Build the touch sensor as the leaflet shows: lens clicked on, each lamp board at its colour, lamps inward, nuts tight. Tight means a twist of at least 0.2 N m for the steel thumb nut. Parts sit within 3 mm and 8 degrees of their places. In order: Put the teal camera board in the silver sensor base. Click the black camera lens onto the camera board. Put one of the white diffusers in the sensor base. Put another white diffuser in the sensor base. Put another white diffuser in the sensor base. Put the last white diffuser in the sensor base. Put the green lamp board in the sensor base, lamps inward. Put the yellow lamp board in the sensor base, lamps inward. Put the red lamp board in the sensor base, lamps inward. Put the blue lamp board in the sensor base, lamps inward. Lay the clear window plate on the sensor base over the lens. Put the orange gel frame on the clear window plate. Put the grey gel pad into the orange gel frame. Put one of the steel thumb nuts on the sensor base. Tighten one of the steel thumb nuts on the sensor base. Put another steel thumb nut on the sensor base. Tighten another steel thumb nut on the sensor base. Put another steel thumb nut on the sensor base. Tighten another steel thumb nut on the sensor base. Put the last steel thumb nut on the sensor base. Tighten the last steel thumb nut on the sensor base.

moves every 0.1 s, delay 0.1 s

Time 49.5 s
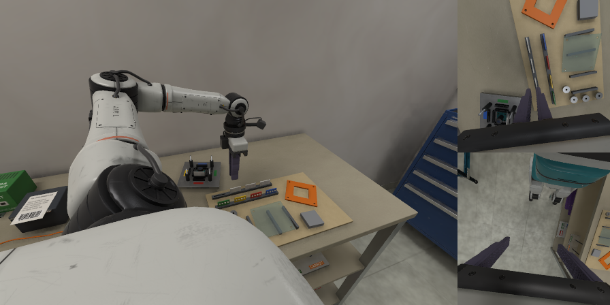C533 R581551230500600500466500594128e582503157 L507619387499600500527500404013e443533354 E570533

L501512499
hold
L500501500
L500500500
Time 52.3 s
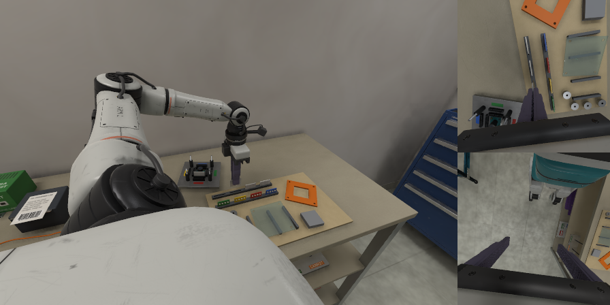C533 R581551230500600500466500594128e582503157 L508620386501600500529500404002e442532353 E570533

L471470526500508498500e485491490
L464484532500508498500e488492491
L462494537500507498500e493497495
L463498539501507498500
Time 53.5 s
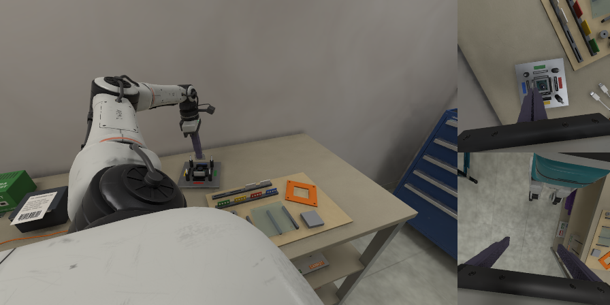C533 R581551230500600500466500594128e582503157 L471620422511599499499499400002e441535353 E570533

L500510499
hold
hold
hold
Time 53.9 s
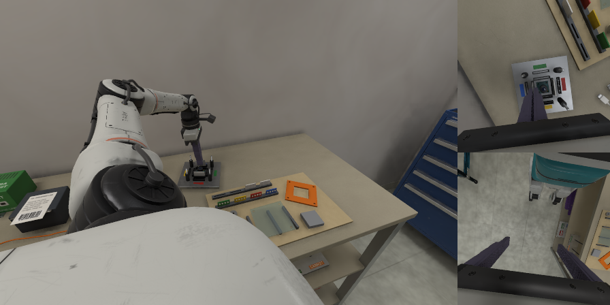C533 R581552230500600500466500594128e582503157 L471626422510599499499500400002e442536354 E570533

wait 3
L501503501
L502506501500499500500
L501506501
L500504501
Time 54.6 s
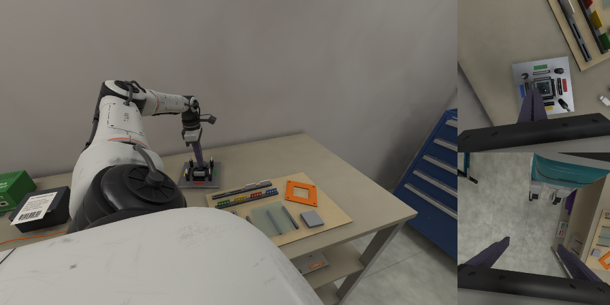C533 R581552230500600500466500594128e582503157 L471628422511599499499499400002e443537354 E570533

L499502501
L498502501501500502500
L498503500501500504500
L499505500501500507500
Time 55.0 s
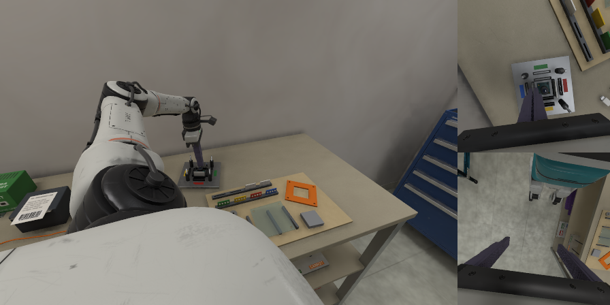C533 R581552230500600500466500594128e582503157 L471628422509600500499500400002e444537355 E570533

L499509501500500507500
L500513501499500506500
L500514501
hold
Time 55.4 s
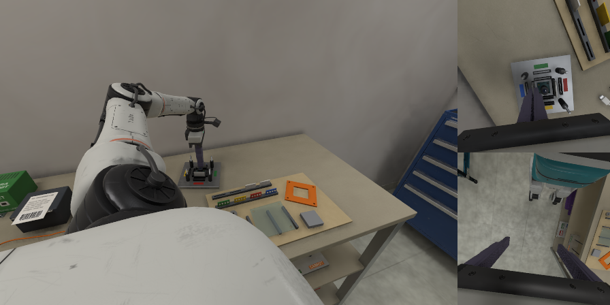C533 R581552230500600501466499594128e582503158 L471629423502600500500500400003e446539356 E570533

L501511501500501502500
hold
hold
hold
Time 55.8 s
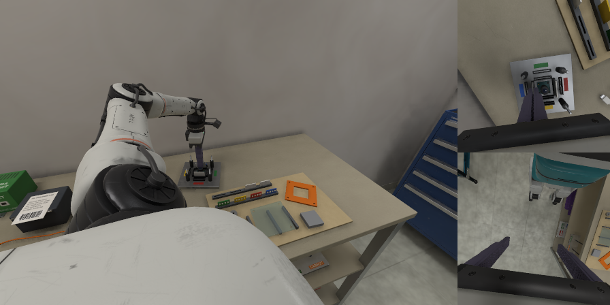C533 R581552230500600500466500594128e582503158 L471630423501600500499500400002e446539356 E570533

hold
L502505501
L502502500
L501499500500500499500
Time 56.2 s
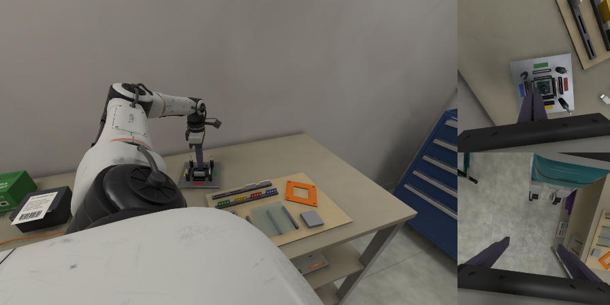C533 R581552230500600500466500594128e582503158 L471629423500600500499500400002e446539356 E570533

L501496500500500498500
L501494500500500495500
L501494500500500493500
L501496500500501494500
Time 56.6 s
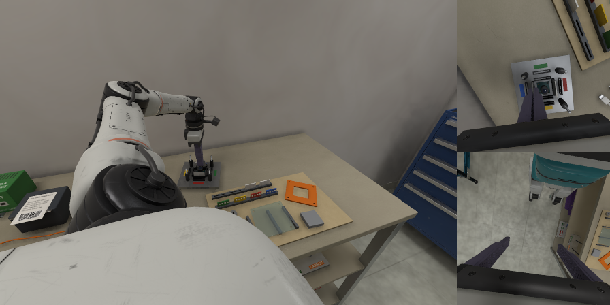C533 R581551230500600500466500594128e582503157 L471628422505600500499500400002e444538355 E570533

L501497500500500496500
L500499500500500498500
hold
hold
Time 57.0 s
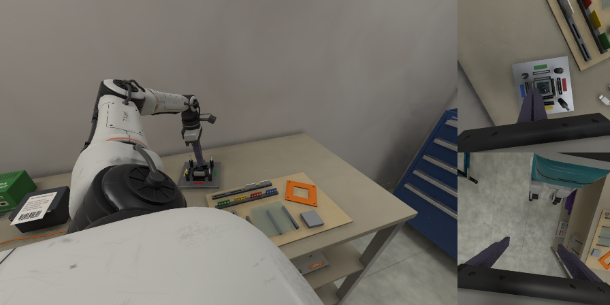C533 R581551230500600500466500594128e582503157 L471627422510599500499500400002e443536354 E570533

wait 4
L500499500500500502500
L499499500500500505500
L499500500500500509500
L499501500500499511500
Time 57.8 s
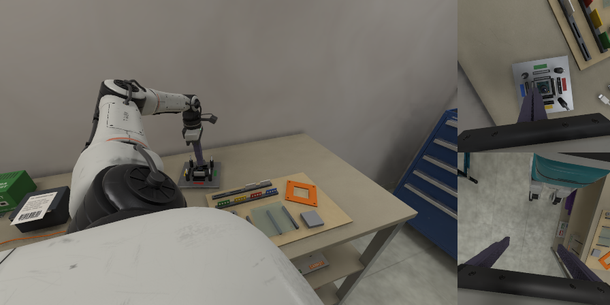C533 R581551230500600500466500594128e582503157 L471626422507600500499500400002e443537354 E570533

L499500500500499510500
L500499500501500507500
hold
L500500500500500501500
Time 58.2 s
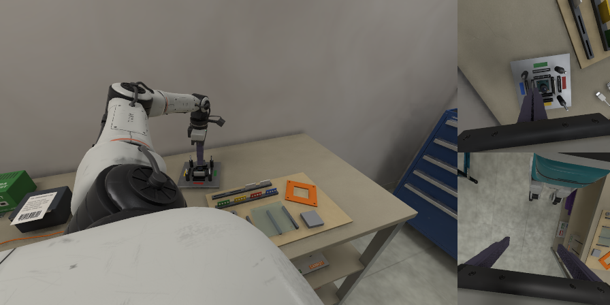C533 R581552230500600500466500594128e582503157 L471626422493600500499500400002e446538356 E570533

hold
hold
hold
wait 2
L500503501
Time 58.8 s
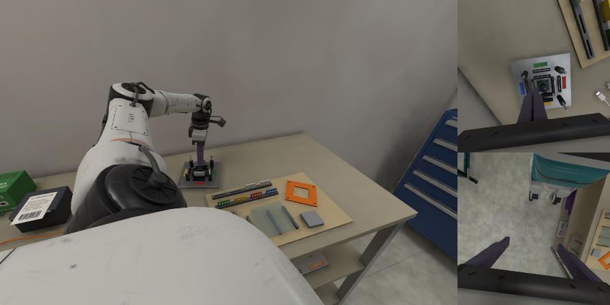C533 R581551230500600500466500594128e582503157 L471626422492600500499500400002e447539356 E570533

L500506501
L500505499
L499503499
L498501499
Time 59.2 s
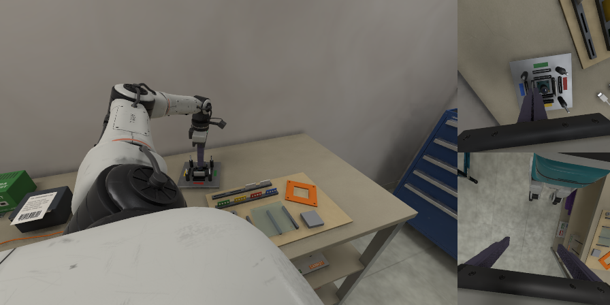C533 R581552230500600500466500594128e582503157 L471628422492600500499500400002e447539356 E570533

L497501500
L498501500500500501500
L498501500500500503500
L499502500500500506500
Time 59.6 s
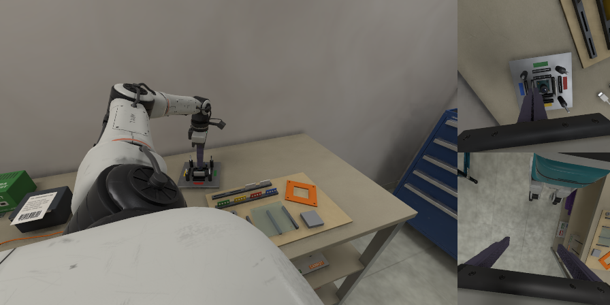C533 R581552230500600500466500594128e582503157 L470629422491600500499500400002e447539356 E570533

L499504500500500507500
L500506500500500506500
L501507499500500504500
L501505499
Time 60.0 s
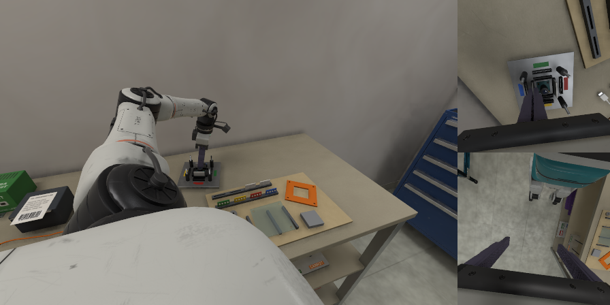C533 R581552230500600500466500594128e582503157 L471630422482598500499500400002e450541357 E570533

hold
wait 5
L501502499499500500514
L501502499499500500507
hold
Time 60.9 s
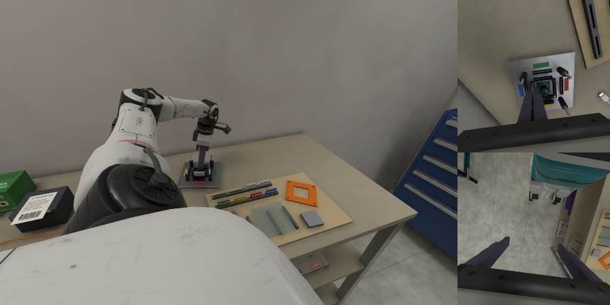C533 R581552230500600500466500594128e582503157 L471631422482598501499500400002e451542358 E570533

hold
hold
hold
L501498500
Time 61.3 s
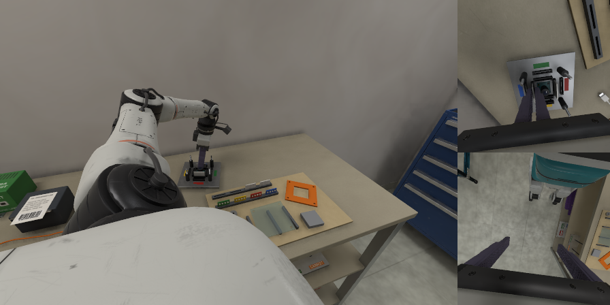C533 R581552230500600500466500594128e582503157 L471631422482598500499500400009e451542358 E570533

L500491500
L499477501
L499463501
L507458496500499499505
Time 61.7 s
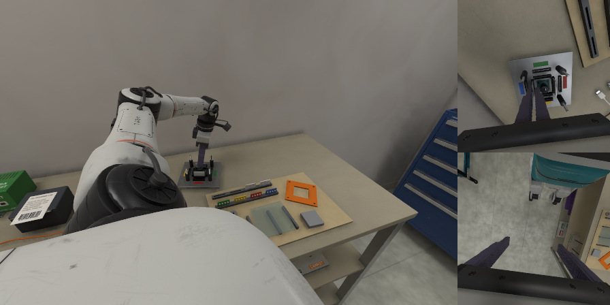C533 R581551230500600500466500594128e582503157 L471626422482598500499500400008e450541357 E570533

L519462488500496498500
L532473480500494497500
L541488474500493496500e498501500
L546499471500493496500e501505501
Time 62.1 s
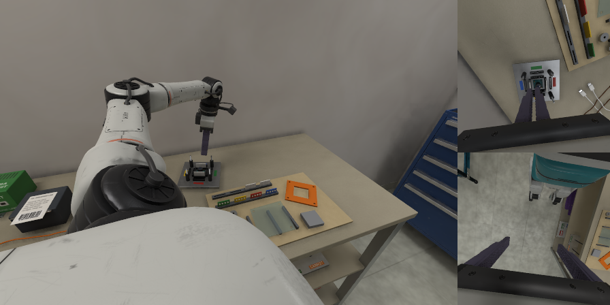C533 R581551230500600500466500594128e582503157 L478610417485599500504501400012e446537356 E570533

L547502470500493496500
L546502470499493496500
L546500471499493496500
L546503473500493496500
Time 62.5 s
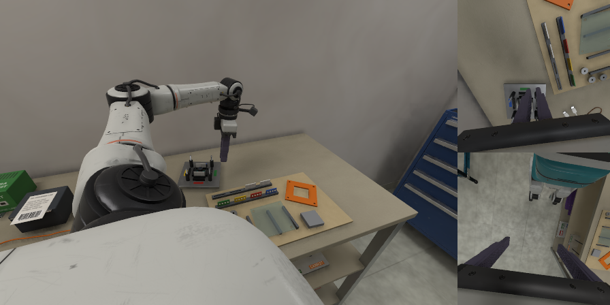C533 R581551230500600500466500594128e582503157 L499610404490600499515501401013e448539356 E570533

L546508474501493495500
L539519478501493495500
L527531483500494496500
L516533489500495497500
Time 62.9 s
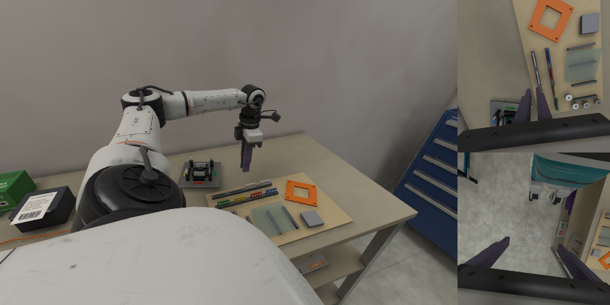C533 R581551230500600500466500594128e582503157 L518614393497600500526501403013e454543359 E570533

L507524495500496498500
L502513499
L501505500
L500501501500500499500
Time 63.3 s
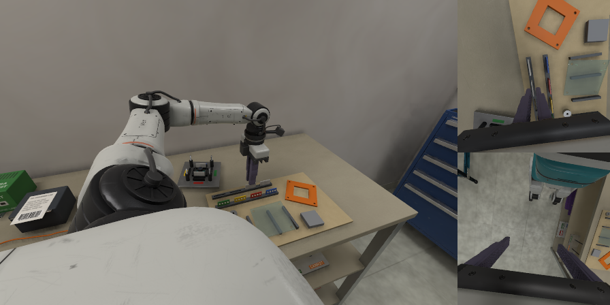C533 R581551230500600500466500594128e582503157 L523625390499600500532500405013e456545359 E570533

hold
hold
hold
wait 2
L500504501
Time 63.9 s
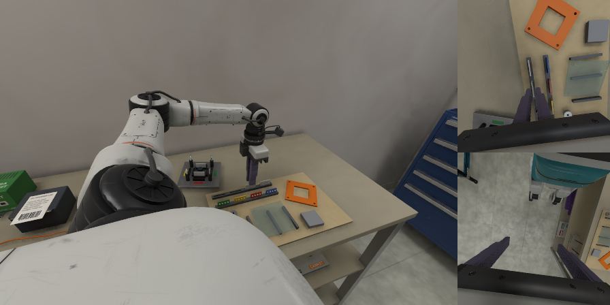C533 R581551230500600500466500594128e582503157 L523625390500600500532500405013e455545359 E570533

L500508502500501500500
L500511502
L500512500
L500511500
